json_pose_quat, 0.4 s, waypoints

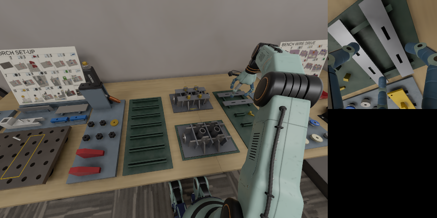R 532 -348 59, 0 0 -100, 50 -86 0, 91, tips 0 -54 146, 46 27 146, -46 27 146. Base. Camera 60 199 536, 64 -9 -77, -14 -99 0
{"arm": {"position": [0.532, -0.348, 0.059], "rotation": [0.001, -0.965, -0.261, -0.001], "gripper": 0.091, "thumb": [0.000, -0.054, 0.146], "index": [0.046, 0.027, 0.146], "middle": [-0.046, 0.027, 0.146]}, "base": [0.000, 0.000, 0.000]}

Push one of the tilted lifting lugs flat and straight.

{"arm": {"position": [0.479, -0.299, 0.077], "rotation": [0.051, -0.949, -0.309, -0.042], "gripper": 0.105, "thumb": [0.000, -0.061, 0.146], "index": [0.052, 0.030, 0.146], "middle": [-0.053, 0.030, 0.146]}, "base": [0.001, 0.001, -0.001]}
